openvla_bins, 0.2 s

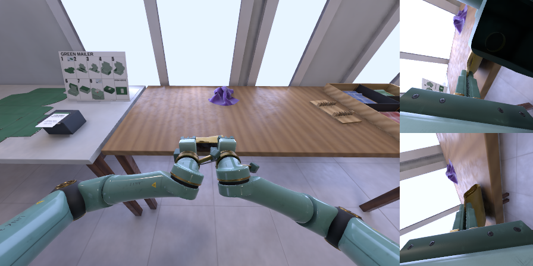R 77 32 512, -2 -38 92, -5 92 38, 3. L -32 33 510, 2 -38 93, 5 92 38, 3. Base. Head 0 42. Camera 449, 0 -74 -67

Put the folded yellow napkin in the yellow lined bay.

126 112 119 113 126 127 1 126 111 119 112 130 129 0 128 128 128 128 128
